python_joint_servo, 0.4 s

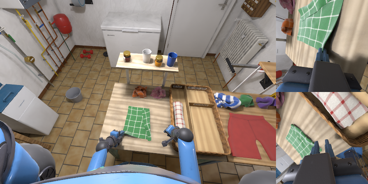R joints -3 -23 120 9 -77 41, 370 -164 112, 34 18 -93, -56 -75 -35, 22. L joints 1 -29 99 36 -34 -122, 364 150 27, 63 -31 -71, -75 0 -67, 2. Torso joints 802. Base. Head 6 54. Camera 103 7 918, 58 6 -81, 10 -99 0
right.servo_j([-0.059, -0.393, 2.088, 0.161, -1.341, 0.718])
right.gripper.move(0.022)
left.servo_j([0.023, -0.505, 1.722, 0.627, -0.585, -2.129])
left.gripper.move(0.002)
torso.move(0.802)
base.move(0.000, 0.000, 0.000)
head.move(0.100, 0.946)

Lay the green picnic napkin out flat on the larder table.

right.servo_j([-0.059, -0.393, 2.090, 0.160, -1.343, 0.719])
right.gripper.move(0.075)
left.servo_j([0.022, -0.505, 1.721, 0.628, -0.584, -2.131])
left.gripper.move(0.022)
